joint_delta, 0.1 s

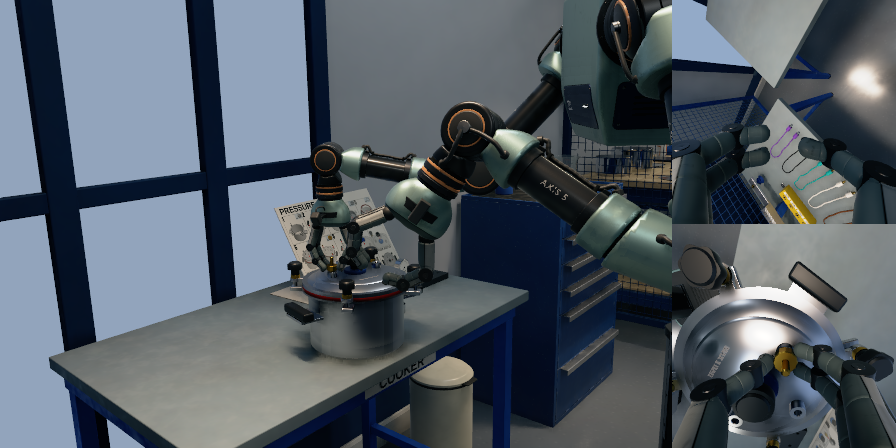R joints 36 -6 66 -5 -102 12, 597 -191 200, 0 0 -100, 99 -17 0, 19, tips 0 -19 146, 12 18 147, -12 16 147. L joints -12 28 141 19 -90 21, 438 282 319, 58 0 -81, -81 0 -58, 25, tips 0 22 130, 12 -20 131, -12 -20 130. Torso joints 943. Base. Camera 322 1064 556, 20 -96 -20, -98 -20 -4

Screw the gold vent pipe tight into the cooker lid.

R501499498499499776483t500512496i500493498m500495498 L500500500500500500500t500501500i500500500m500500500 B500500500
